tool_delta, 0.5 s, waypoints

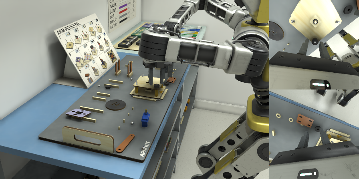R 163 517 1236, 0 100 0, 25 0 -97, 38. L 96 494 1083, 0 100 0, 97 0 23, 36. Base. Camera 588, 0 44 90, 100 -1 0

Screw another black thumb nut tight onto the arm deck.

R490515519500499475500 L499438481490510438500 B500500500
